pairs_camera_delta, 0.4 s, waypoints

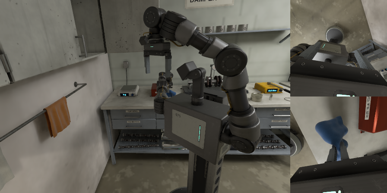R 265 -61 1752, 6 82 58, 0 -58 82, 12. L 51 -103 652, 5 93 36, -64 -24 72, 110. Camera 1611, -6 -93 -36

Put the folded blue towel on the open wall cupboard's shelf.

R: position x=-64 y=-54 z=-57 rotation rx=-1.9 ry=+5.0 rz=+2.4 grip=-5 | L: position x=+0 y=+0 z=+0 rotation rx=+0.1 ry=+0.0 rz=+0.0
